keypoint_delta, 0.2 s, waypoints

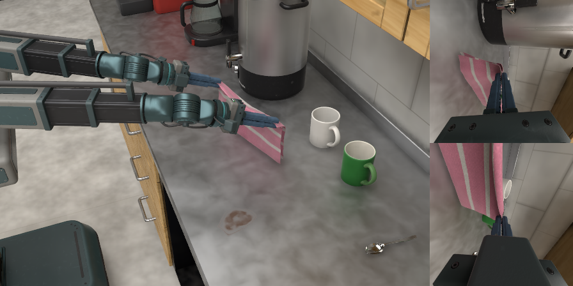R 121 740 1004, 90 37 23, 32 -92 23, 2. L -26 738 1207, 90 36 24, 31 -92 22, 2. Camera 890, -2 62 78, 100 4 0

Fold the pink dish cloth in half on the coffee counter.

R497499546498496513494504512 L485500535494502512497493513
